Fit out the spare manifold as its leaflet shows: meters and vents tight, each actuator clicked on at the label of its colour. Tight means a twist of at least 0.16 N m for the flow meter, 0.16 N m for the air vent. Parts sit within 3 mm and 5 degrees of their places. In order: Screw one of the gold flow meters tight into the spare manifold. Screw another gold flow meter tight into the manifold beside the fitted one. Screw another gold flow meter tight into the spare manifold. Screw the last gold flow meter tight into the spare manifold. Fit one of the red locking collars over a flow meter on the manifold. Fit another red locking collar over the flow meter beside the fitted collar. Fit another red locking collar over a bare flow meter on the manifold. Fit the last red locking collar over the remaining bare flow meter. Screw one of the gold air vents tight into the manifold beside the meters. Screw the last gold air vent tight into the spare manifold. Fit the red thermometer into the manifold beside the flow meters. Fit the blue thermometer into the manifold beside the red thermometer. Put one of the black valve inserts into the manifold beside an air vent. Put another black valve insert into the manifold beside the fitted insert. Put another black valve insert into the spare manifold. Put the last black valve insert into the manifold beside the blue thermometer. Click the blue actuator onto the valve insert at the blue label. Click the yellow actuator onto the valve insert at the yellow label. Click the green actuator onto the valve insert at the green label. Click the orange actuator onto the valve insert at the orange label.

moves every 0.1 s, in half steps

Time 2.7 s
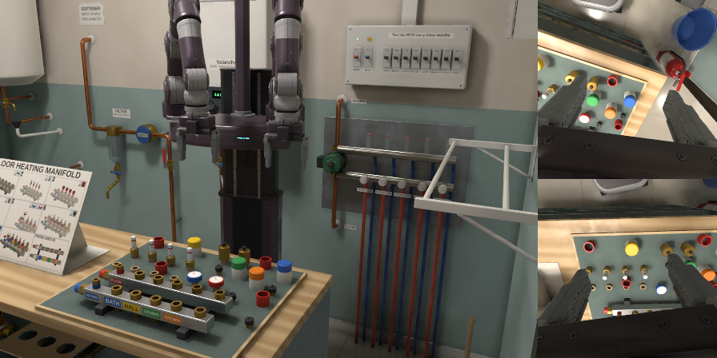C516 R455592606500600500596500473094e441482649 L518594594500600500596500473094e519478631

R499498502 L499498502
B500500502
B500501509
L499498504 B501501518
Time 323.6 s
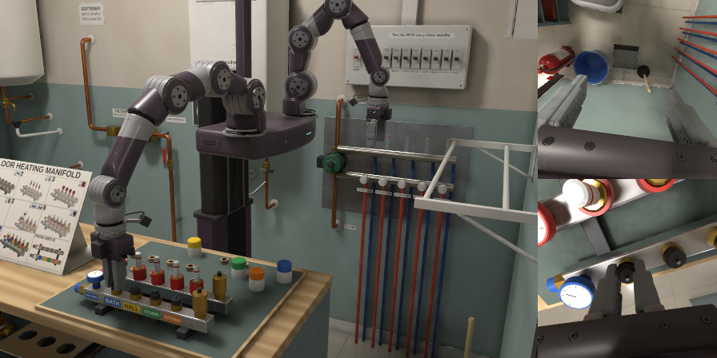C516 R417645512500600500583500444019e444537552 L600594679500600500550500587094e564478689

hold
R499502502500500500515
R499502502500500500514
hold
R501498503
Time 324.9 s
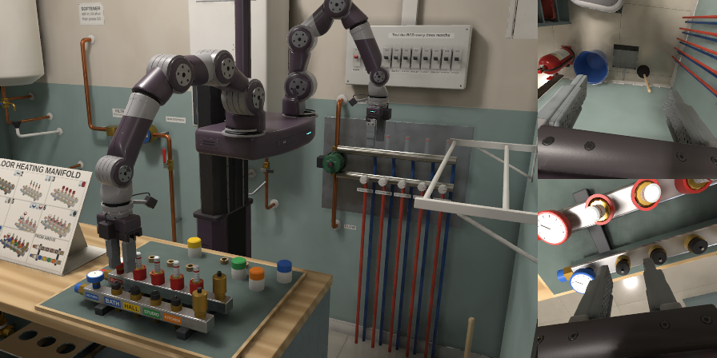C516 R423633514500600499586500449039e448523554 L600594679500600500550500587094e564478689

R606466542502468501505
R614480549503464499500
R615492551501464498504
R615500551501464498500
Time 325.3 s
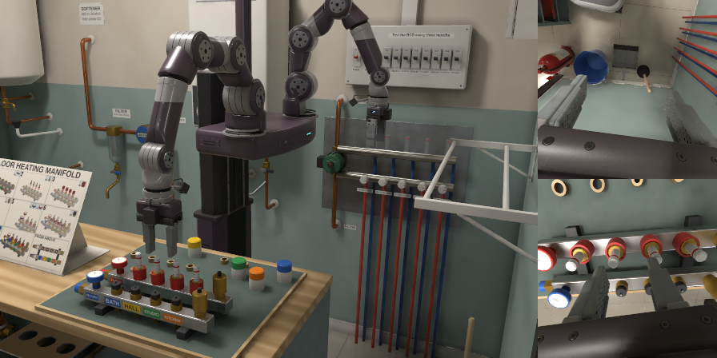C516 R445628523499600499596501471048e460510555 L600594679500600500550500587094e564478689

R618500550501464498504
R620504551501464498500
R621508554501464498504
R622514552503464499500
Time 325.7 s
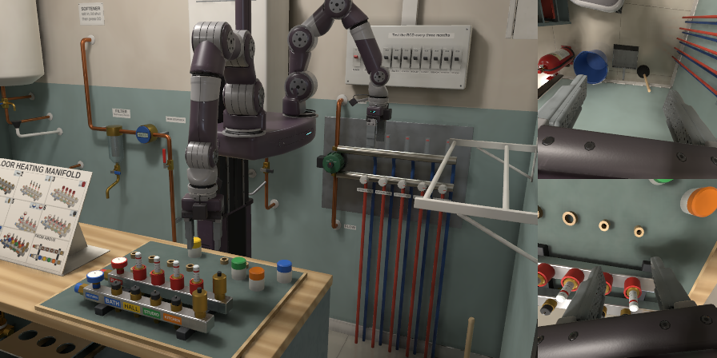C516 R470629534499600499600501496056e475506556 L600594679500600500550500587094e564478689

R620518549501464498500
R619520548501464498500
R615524551501464498500e590516510 Le502500501
R613530551501466498500e590528527 Le504500501
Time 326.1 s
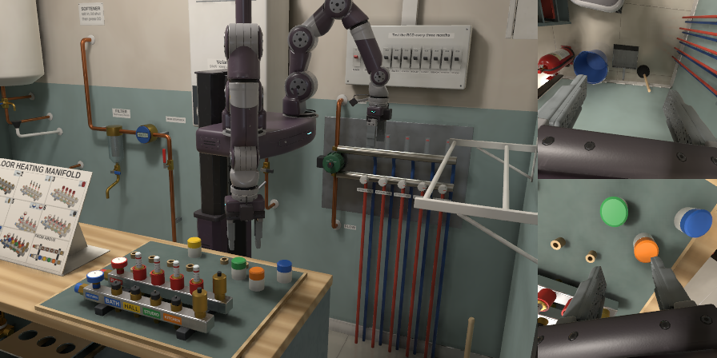C516 R494634543499600500598501521056e493508557 L600594678500600500550500587094e564478689

R612534548501468498500
R595536542501472498500
R573536534500478500500
R546530519500486500500
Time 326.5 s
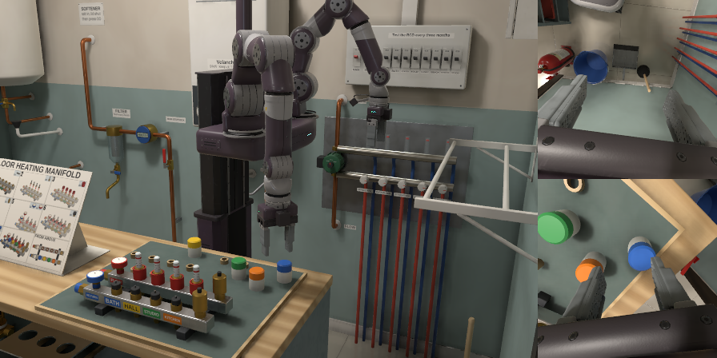C516 R513641552500600500592500540056e510515559 L601594679500600500550500587094e564478689

R527522508498492499500
R512514502
R504508501500498500500
Re484512537
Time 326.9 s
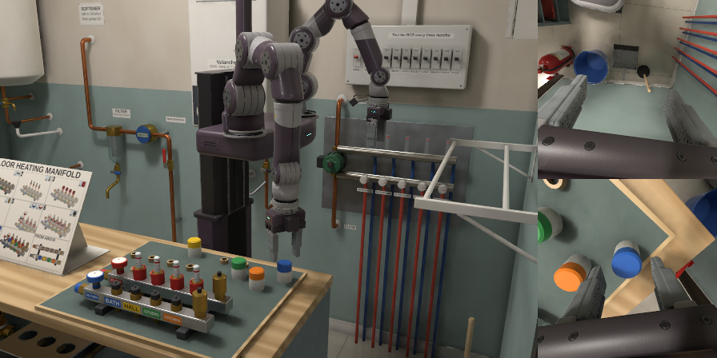C516 R517645553500600500590500543056e514518560 L600594679500600500550500587094e564478689

R500500500
Re482506538
Re482506538
Re482506538
Re482506538
Re482506538
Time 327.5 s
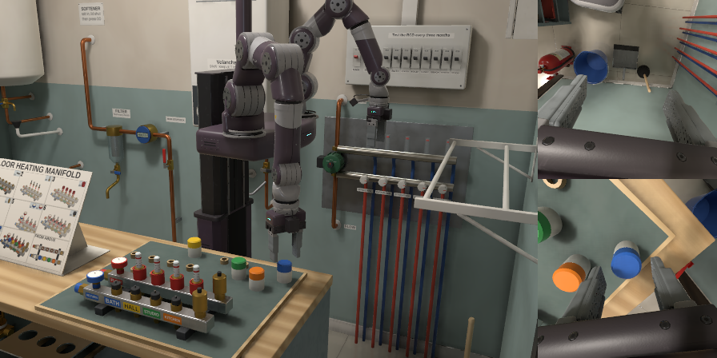C516 R517645553500600500590500543056e514518560 L600594679500600500550500587094e564478689

R497498501
Re480506535
Re480506537
Re482506538
Re482506538
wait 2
R497510501
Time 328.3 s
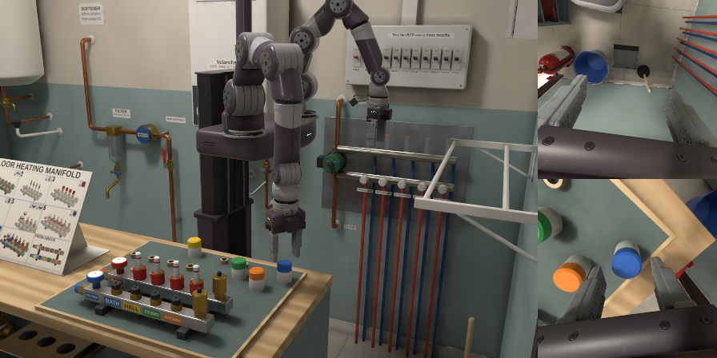C516 R517645553500600500590500543056e514518559 L600594679500600500550500587094e564478689

R496522500
R498532499
R499534502
R499528502
